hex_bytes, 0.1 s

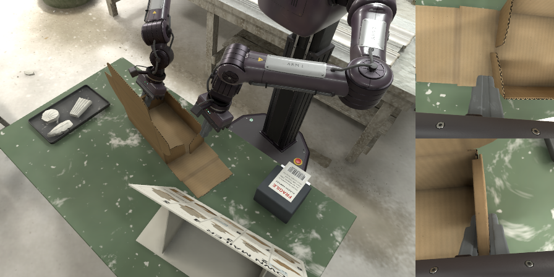R -214 845 759, -39 87 -31, -62 0 78, 9. L 10 754 579, -26 96 -5, -60 -12 79, 0. Base. Camera 1690, 2 80 59, 100 -3 0

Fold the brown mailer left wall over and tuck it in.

800800800800800800FFB800800800800800800FEF800800800
